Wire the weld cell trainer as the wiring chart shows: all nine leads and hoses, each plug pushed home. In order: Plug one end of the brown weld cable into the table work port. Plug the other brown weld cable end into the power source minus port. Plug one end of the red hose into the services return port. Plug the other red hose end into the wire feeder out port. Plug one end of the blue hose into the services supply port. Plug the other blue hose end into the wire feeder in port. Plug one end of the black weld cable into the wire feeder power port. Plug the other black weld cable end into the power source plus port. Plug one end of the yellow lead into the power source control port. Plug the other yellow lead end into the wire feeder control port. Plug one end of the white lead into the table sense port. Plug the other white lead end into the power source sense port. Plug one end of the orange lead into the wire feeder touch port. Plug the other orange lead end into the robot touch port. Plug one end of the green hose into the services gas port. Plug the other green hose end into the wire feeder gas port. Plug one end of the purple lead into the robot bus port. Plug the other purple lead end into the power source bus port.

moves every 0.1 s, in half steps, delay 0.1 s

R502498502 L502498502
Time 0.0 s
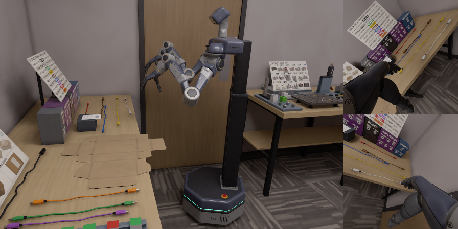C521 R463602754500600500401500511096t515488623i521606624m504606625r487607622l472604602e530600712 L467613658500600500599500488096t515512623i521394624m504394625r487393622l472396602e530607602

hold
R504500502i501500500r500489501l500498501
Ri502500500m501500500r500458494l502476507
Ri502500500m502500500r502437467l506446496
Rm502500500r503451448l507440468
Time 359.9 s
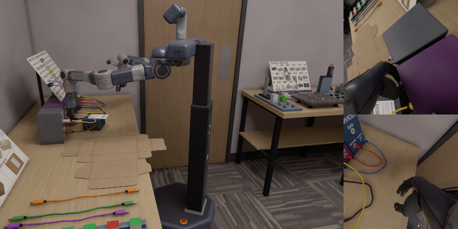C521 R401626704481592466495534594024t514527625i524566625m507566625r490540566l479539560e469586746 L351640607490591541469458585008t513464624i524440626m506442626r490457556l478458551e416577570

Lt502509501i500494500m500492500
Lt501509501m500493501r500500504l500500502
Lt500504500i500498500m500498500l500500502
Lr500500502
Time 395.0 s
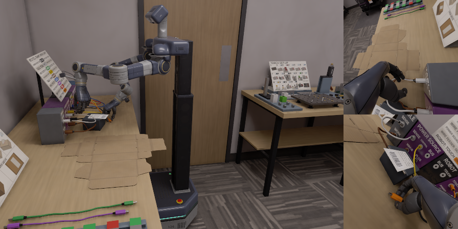C521 R395666656489599504412492453013t515532625i524560626m507561626r490540566l479539560e393595737 L367626589463592512439466572024t515473624i523434626m506434625r490460566l478461560e435568565

Rt501508497i499497499m499497498l500500499
Rt501517495i498495498m499493497r500500497l500500497
Rt502523492i498492496m499490496l501500497
R501498503t502521493r500500497
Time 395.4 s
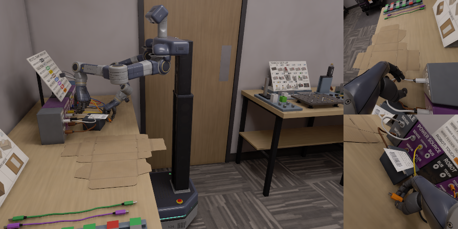C521 R395666656489599504412492453011t515534624i523559626m506560625r490540564l479539558e393595737 L367626589463592512439466572024t515473624i523434626m506434625r490460566l478461560e435568565

Ri498490496r500500497l501501497
hold
Rr500500497l500500498
Rr500500497l500500498
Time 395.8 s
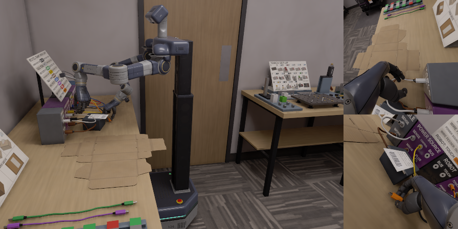C521 R395666657489599504412492453010t515534624i523559625m506560625r490540561l479540555e393595737 L367626589463592512439466572024t515473624i523434626m506434625r490460566l478461560e435568565

hold
hold
R502500501r500501498l500501498
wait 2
Rt501519493r499502499l500501499
hold
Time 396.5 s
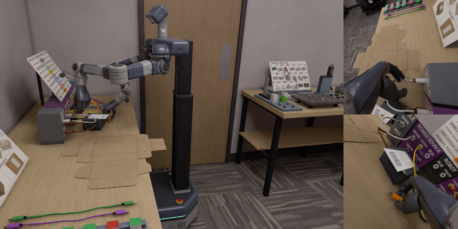C521 R395666656489599504412492453010t515534624i523559625m506560625r491540557l479541551e393595737 L367626589463592512439466572024t515473624i523434626m506434625r490460566l478461560e435568565

hold
hold
R501486504
R499470508500502500500
R499454510501512496500
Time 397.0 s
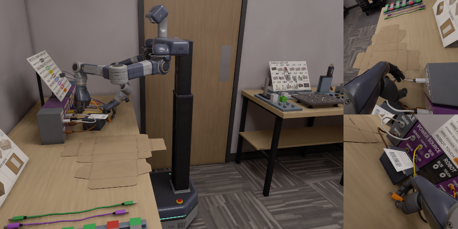C521 R394665657489599504412492453010t515534624i523559625m506560625r490542556l478541551e393594737 L367626589463592512439466572024t515473624i523434626m506434625r490460566l478461560e435568565

R498446512503526492500e496490494
R498440512502544488500t502520493i499490497r500501499e497498480
R497436514500562483500e500510470
R496438518499574480500e503518469
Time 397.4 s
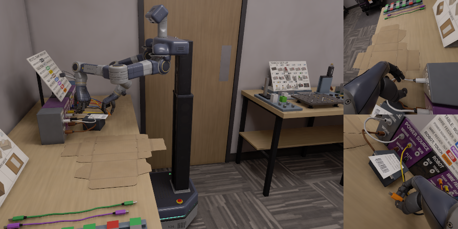C521 R394654659495600506404497471010t515534624i523559625m506560625r490542556l478541551e392593736 L367626589463592512439466572024t515473624i523434626m506434625r490460566l478461560e435568565

R487444523495580477500e499504474
R470456530491584478500e487470493
R452466538490586480500e481442512
R438474544487586483500e482430532
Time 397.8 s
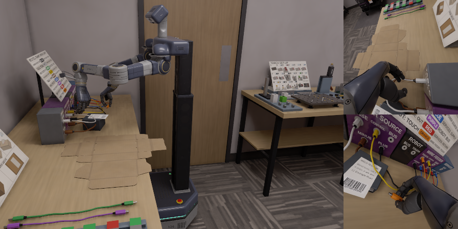C521 R391642663514599499405514529010t515534624i523559625m506560625r490543556l478541551e391592732 L367626589463592512439466572024t515473624i523434626m506434625r490460566l478461560e435568565

R430480547482586485500e488428545
R427482548481584489500e499454551
R431486545480582491500e508490543
R440496536481570493500e511512534
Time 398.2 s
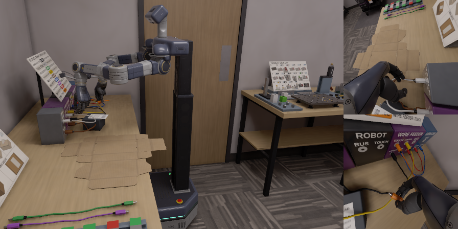C521 R376637672517595475444530577010t515534624i523559625m506560625r490543556l478541551e389579741 L367626589463592512439466572024t515473624i523434626m506434625r490460566l478461560e435568565

R450506527484556496500
R466514513491538501500
R479514505496522501500
R489510500497510501500
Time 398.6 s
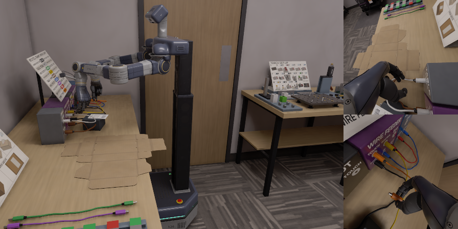C521 R364638677505591459482541589010t515534624i523559625m506560625r490543556l478541551e391582746 L367626589463592512439466572024t515473624i523434626m506434625r490460566l478461560e435568565

R496504501499504502500
R500502500499502502500
R502500501
hold
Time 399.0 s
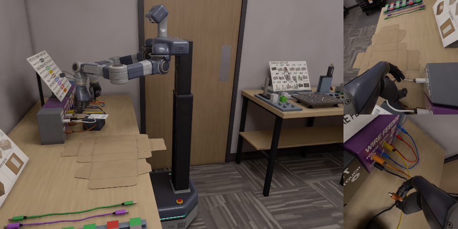C521 R362639677503591458487542590010t515534624i523559625m506560625r490543556l478541551e392583746 L367626589463592512439466572024t515473624i523434626m506434625r490460566l478461560e435568565

hold
hold
R482498496501498498500
R458498492
R439498487501496498500e488486464
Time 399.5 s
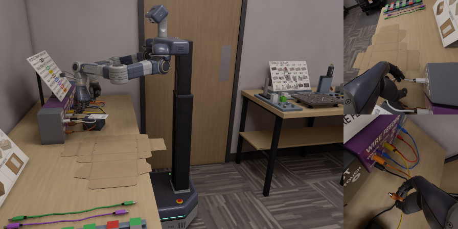C521 R360639677503591458487542590010t515534624i523559625m506560625r490543556l478541551e391583745 L367626589463592512439466572024t515473624i523434626m506434625r490460566l478461560e435568565

R430498483499494496500e485480452
R435498485499494497500e487482453
R452498491500496500500
R476498496
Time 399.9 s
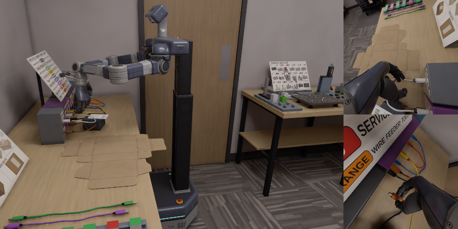C521 R346639674507590458485543589010t515534624i523559625m506560625r490543556l478541551e389580736 L367626589463592512439466572024t515473624i523434626m506434625r490460566l478461560e435568565

hold
hold
hold
hold
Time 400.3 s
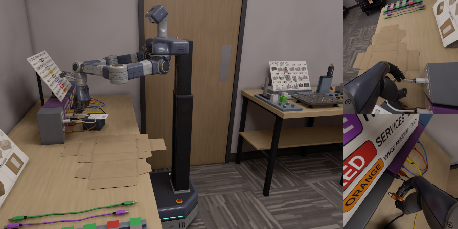C521 R343639673508590458484543589010t515534624i523559625m506560625r490543556l478541551e388579734 L367626589463592512439466572024t515473624i523434626m506434625r490460566l478461560e435568565

hold
hold
R504500501
hold
R501500503
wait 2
R500498500500498500500
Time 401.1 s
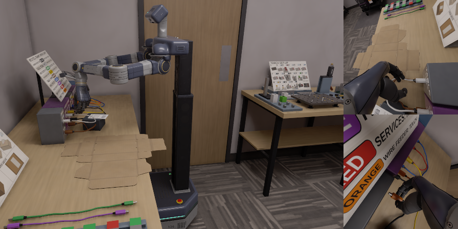C521 R343640673507590458484543589010t515534624i523559625m506560625r490543556l478541551e388579734 L367626589463592512439466572024t515473624i523434626m506434625r490460566l478461560e435568565

R488498498501498498500
R478498496501498498500
R480498495
R488498498
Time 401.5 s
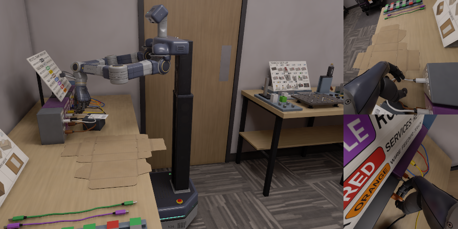C521 R339640672509591459483542589010t515534624i523559625m506560625r490543556l478541551e388579731 L367626589463592512439466572024t515473624i523434626m506434625r490460566l478461560e435568565

R494498500
R496498501
hold
R500498500
